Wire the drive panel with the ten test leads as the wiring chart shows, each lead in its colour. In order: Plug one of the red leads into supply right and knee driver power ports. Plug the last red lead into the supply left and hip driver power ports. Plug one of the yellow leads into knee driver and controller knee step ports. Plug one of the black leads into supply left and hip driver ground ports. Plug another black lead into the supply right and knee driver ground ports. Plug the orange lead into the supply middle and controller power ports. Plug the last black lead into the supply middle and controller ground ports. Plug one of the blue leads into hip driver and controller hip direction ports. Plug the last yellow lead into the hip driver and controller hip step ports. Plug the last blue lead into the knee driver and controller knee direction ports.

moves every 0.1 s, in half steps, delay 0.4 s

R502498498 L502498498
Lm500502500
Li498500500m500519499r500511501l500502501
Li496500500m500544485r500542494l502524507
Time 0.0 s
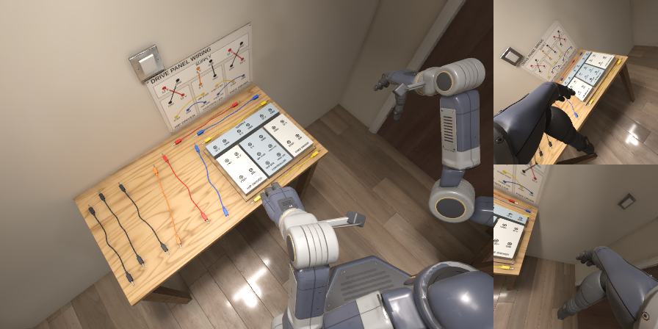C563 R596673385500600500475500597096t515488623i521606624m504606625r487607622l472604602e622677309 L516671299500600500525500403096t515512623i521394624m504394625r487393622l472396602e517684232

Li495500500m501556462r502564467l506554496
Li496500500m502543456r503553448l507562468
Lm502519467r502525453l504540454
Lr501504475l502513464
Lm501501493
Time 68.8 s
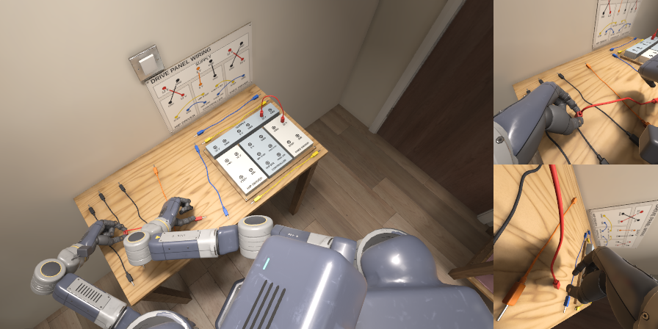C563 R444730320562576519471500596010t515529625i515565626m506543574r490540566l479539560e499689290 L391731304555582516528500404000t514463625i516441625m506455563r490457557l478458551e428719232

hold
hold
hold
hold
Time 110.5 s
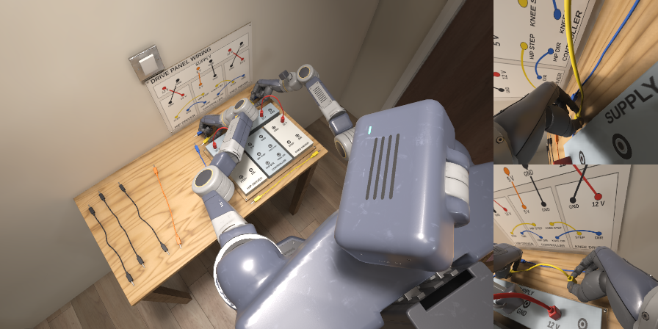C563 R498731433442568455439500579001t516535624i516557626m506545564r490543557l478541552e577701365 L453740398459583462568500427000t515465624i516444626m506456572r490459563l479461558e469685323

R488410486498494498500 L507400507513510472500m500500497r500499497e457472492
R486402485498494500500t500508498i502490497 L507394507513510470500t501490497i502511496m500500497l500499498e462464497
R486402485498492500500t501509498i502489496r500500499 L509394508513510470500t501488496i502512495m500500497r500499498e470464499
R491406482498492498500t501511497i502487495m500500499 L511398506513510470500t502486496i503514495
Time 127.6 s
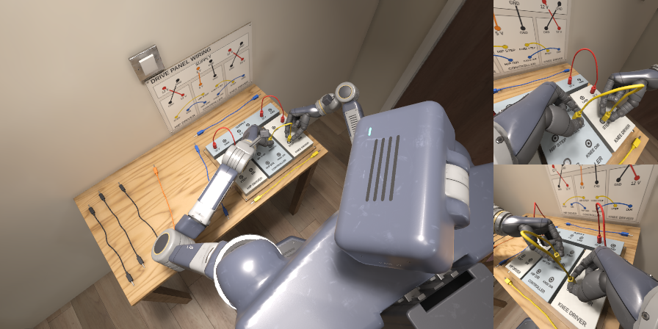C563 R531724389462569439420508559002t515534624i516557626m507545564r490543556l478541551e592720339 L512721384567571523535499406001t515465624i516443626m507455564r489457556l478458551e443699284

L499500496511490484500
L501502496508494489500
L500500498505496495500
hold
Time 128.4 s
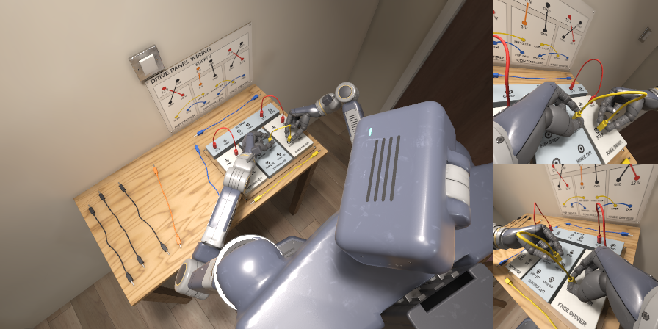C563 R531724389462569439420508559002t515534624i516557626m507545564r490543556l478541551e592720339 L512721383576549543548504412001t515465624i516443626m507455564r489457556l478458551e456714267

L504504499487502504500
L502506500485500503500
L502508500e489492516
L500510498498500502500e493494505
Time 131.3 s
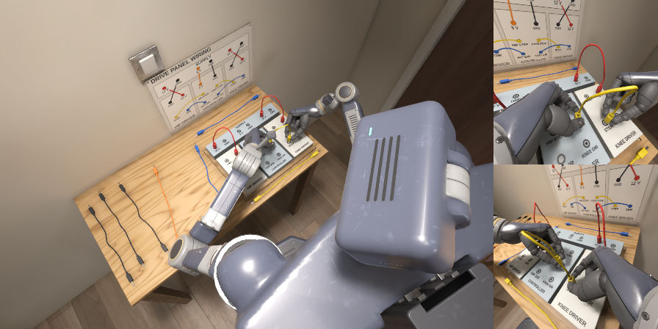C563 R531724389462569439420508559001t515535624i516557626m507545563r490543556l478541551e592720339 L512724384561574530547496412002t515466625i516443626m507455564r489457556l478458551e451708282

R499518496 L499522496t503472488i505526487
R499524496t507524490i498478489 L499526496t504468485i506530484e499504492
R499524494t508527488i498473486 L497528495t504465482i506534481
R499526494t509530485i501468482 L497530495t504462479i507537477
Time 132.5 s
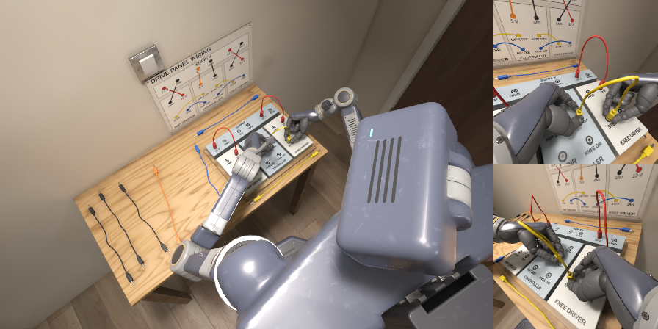C563 R531729389461569439420507559000t517537623i516557626m507545563r490543556l478541551e592721337 L512729383561573531548497412000t517462623i517442626m507455563r490457556l478458551e452709279

Rt501507498i501492498
Rt501500500i500501500
Rt501499500i499502500
Rt500498499i499503499
Rt500497499i499503499
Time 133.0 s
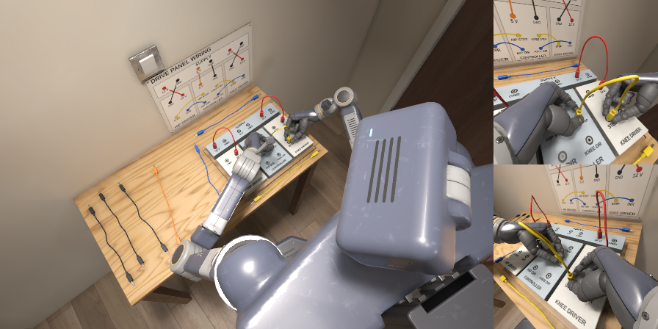C563 R531729389461569439420508559000t517536623i517557626m507545563r490543556l478541551e592721337 L512729383561573531547497412000t517462623i516442626m507455563r490457556l478458551e452709279

Rt499496500i499504499m500499505r500498503l500500503
Rt499496501i499504500m500499504r500497504l500499503
Rt499498501i499504500m500499508r500499505l501498506 Lt504462478
Rm500500504r500499503l500499503
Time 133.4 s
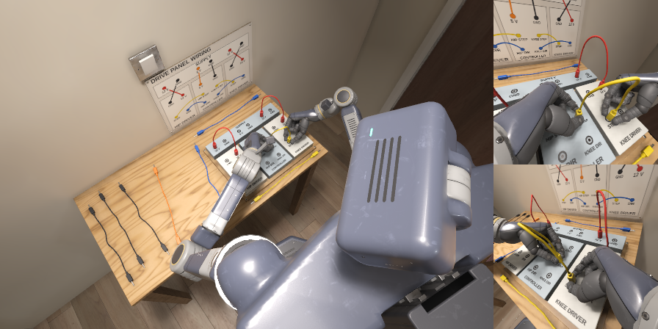C563 R531729388462569439420508559004t517534623i516560625m507545563r490543556l478541551e592721337 L512729383561573531547497412000t517462623i516442626m507455563r490457556l478458551e452709279

R500498498502500500500i499503501m500500504l500500503
R498492498509496497500m499500502r500500502l500500502
R496486497517492495500m499500502r500500502e507498507
R497484495523490494500i500498500m500500502e509498506
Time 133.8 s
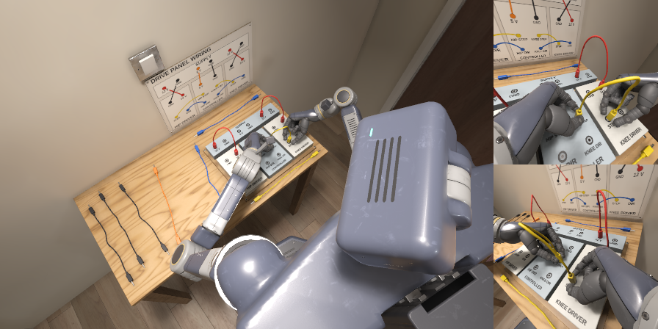C563 R531729388462569439420508559008t516530624i515563625m507544569r490541561l479540556e592721337 L512729383561573531547497412000t517462623i516442626m507455563r490457556l478458551e452709279

R499484494525490494500t499503501i501494500m500500503r500500503l501499502
R499488496517492495500i501493500
R498494498507496497500t500504500i501493499
Rt500506500i501493500
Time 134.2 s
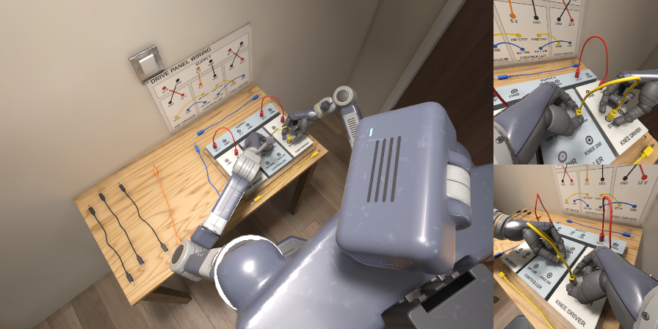C563 R530727388466575444418505557010t516530624i515567626m506544572r490541563l478540558e593720337 L512729383561573531547497412000t517462623i516442626m507455563r490457556l478458551e452710279

R498498498502500500500t500506500i501494500
Rt500501499i500498499
Rt501507497i501492496m500500499r500500499l500500499
Rt501514495i502486494m500500497r500500497l500500497
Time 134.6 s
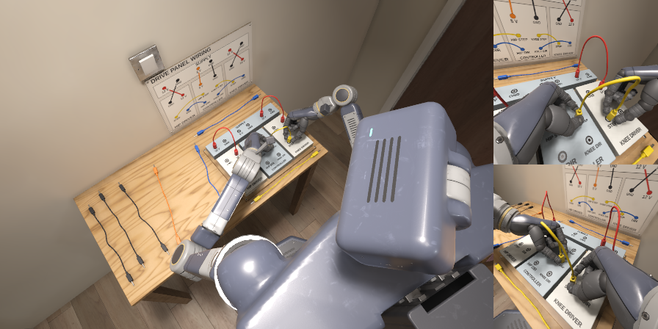C563 R530726388470582451415501553003t515533625i516559626m506543574r490541566l479539560e593720338 L512729383561573531547497412000t517462623i516442626m507455563r490457556l478458551e452710279

Rt502518493i503483493
Rt502517494i503484494m500500497r500500497l501500497
Rt502517494m500500497r500500497l501501497
Rt503521492i504479491m500500497
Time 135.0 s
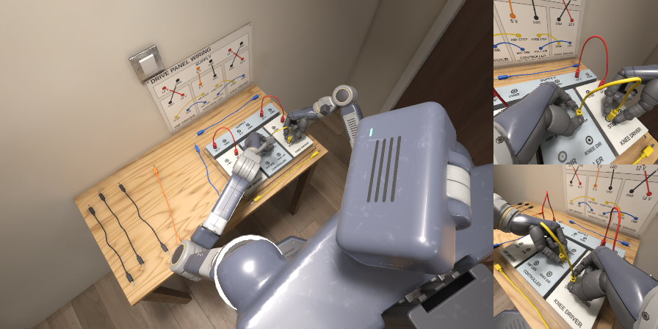C563 R530726388470582451415501553001t515534625i516558626m506544574r490541565l479539560e593720338 L512729383561573531547497412000t517462623i516442626m507455563r490457556l478458551e452710279

Rt504533484i506468482m500500497r499500497l500500498
Rt506540477i508461475m500500497r499500497l500500498
R502504498i509461475m500500497l500500498
R502510498t507540477m500500497r500501498l500501498
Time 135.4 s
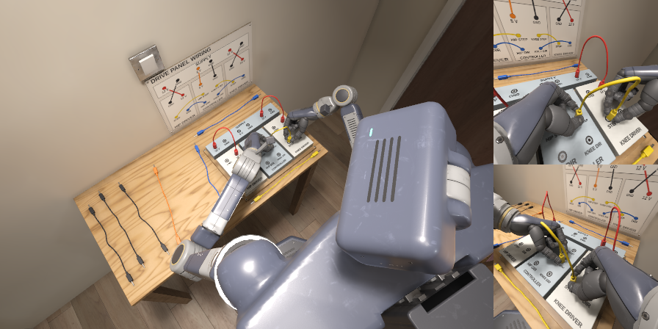C563 R530726388470582451415501553000t515536624i516557625m506544571r491540562l479539556e593720338 L512729383561573531547497412000t517462623i516442626m507455563r490457556l478458551e452710279

R502518498m500500497
R503528496i509460474m500500497r500501499l500501499
R503532494 Lt504463479i509543472
R503528494t505538478m500501498r500501499l500501499
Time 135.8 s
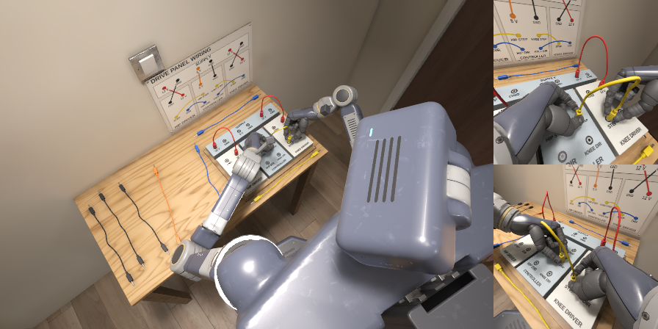C563 R530726388470582451415500553000t515537623i516557625m506544566r490540558l479540553e593720337 L512729383561573531547497412000t517462623i516442626m507455563r490457556l478458551e452710279

hold
hold
Rt503537478r500501499
hold
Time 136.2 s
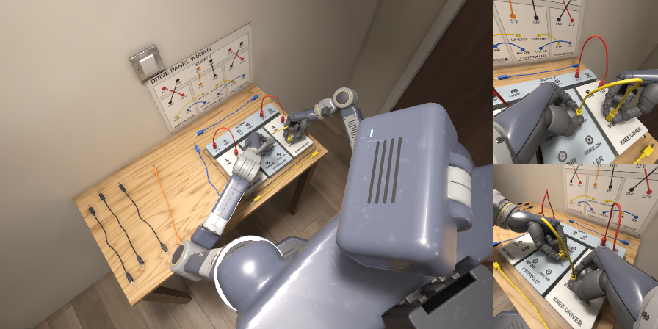C563 R531728388469582452415499553000t517538623i516558625m506544564r490541557l478541552e593721336 L512729383561573531547497412000t517462623i516442626m507455563r490457556l478458551e452709279

hold
R500508498 L500506498
R500498498 L500498498
R500496498 L500496498i509544470
Rt503529485i507467483 Lt503471486i507535480
Rt501511496i502488496 Lt501489497i502513496
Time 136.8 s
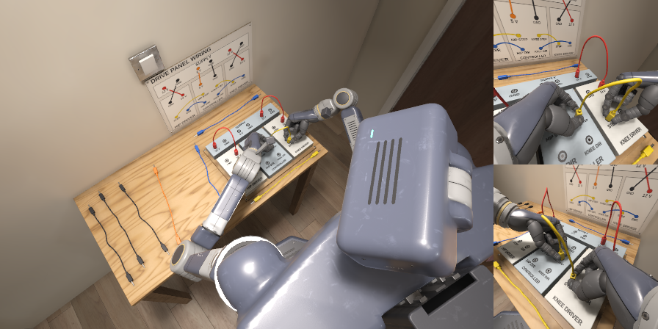C563 R531729388469582452415499553000t518539623i516559625m506545562r490543556l478541551e593721336 L512729383561573531547497412000t517462623i517442626m507455563r490457556l478458551e452709279

Rt500499500i500501500 Lt501501500i500499500
R500498498t501498500i500502500 Lt501501500i500497500
Rt501497500i500503500 Lt501502499i500497499
Lt500503499i499497499
Rt500498500i500502500 Lt499505500i499497500m500501505r500501502l501502502
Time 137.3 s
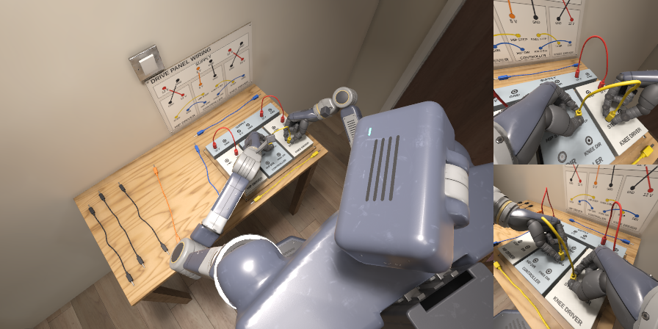C563 R531728388470582451415501553000t517538623i516559626m506545562r490543556l478541551e593721336 L512728383561574530548496412000t515463624i516442626m507455563r490457556l478458551e452709280

Rt499497500i500500499m500500502r500499502l500499501 Lt499504501i499498500m500501504r500502506l501503504
Rt498497501m500497504r500497503l500499504 Lm500501508r500501504l500501504
R502498500t498497501m500500506r500498506l500499503 Li500501500m500500505r500501503l500501503
R504492503t498496501i499502500m500498505r500499504l501499506 L498496498t500502500i500499500r500500502
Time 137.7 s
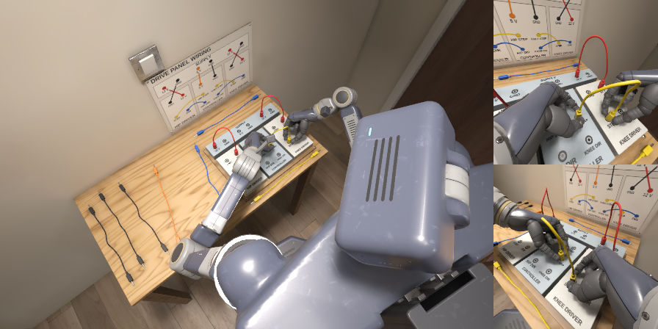C563 R531728388470582451415501553003t518535623i516563626m506545562r490543556l478541551e593721336 L512728383561574530547496412004t516465623i516438625m507455563r490457556l478458551e452709279

R510476512m500500506r500500503l501499504 L491490494m499500502l500500502
R515460519m500500505r500500502l501499504 L484480489m499500502r500500502l501500502
R515440519m500501505r500500502l500500502 L476466486m500500502r500500502
R512424514m500500502r500500502 L472450485m500500502r500500502l501500502e470476497
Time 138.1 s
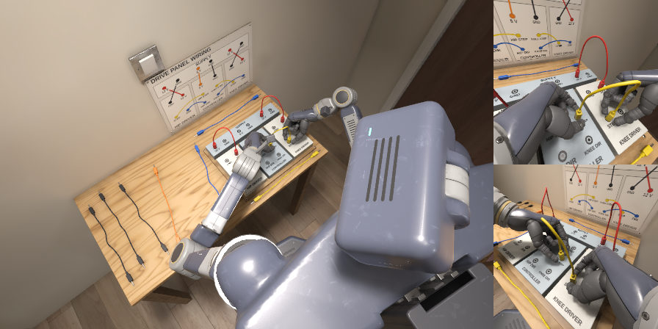C563 R531728388470582451415501553006t516532624i516563625m507543566r490540559l478540554e593721336 L512728383561574530547496412008t515469624i515436625m507456570r490459561l478460555e452709279

R505408507m500500502r500500502l500500501 L480434488m500500502r500500502e467468512
R502398502r500500502 L489420492l500500502e471464527
R500394500r500500502e520452569 L499412496e473460538
R500396498e539442568 L500412498r500501501e476456542
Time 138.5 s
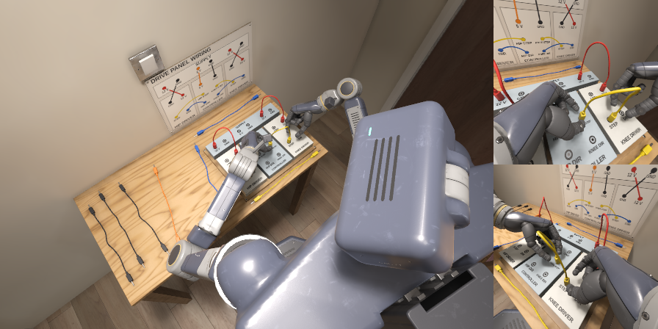C563 R534719392470582451415501553010t515529624i515565625m507543572r490540563l479539559e594718343 L508724381561574530548496412010t515471624i516435626m506456572r490459563l479461557e450708278

R503418496e539448554 L502430498e482464535
R501444496e528460536 L502454498
R500472498e515478519 L500476498
hold
